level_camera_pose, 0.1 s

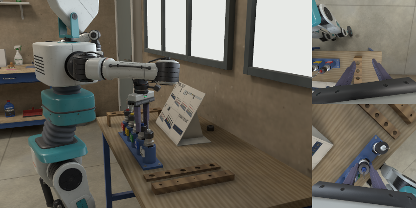R -68 440 1337, 0 100 0, -63 0 -78, 42. L -365 285 1843, 0 100 0, -47 0 88, 64. Base. Camera 580, 0 24 97, 100 1 0
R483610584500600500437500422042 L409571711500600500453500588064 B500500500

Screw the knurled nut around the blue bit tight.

R483610584500600500409500459032
